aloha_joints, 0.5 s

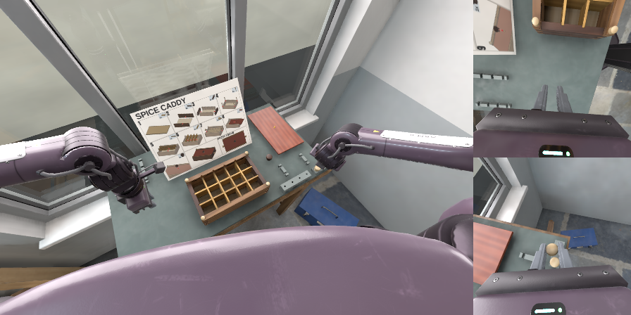R joints 76 73 -111 111 -53 -52 -8, 439 -428 98, 39 -46 -80, -77 -63 -1, 22. L joints 103 61 -125 128 -68 -9 -97, 341 239 150, 0 0 -100, -94 -34 0, 17. Torso joints 836. Base. Camera 121 -12 712, 52 -8 -85, -15 -99 0
[1.806, 1.072, -2.175, 2.241, -1.181, -0.154, -1.688, 0.16, 1.332, 1.278, -1.935, 1.940, -0.930, -0.911, -0.140, 0.20, 0.836, 0.000, 0.000, 0.000]

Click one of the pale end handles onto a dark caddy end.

[1.809, 1.072, -2.173, 2.246, -1.185, -0.152, -1.683, 0.16, 1.360, 1.067, -1.724, 1.688, -1.231, -0.054, 0.098, 0.00, 0.835, 0.000, 0.000, 0.000]
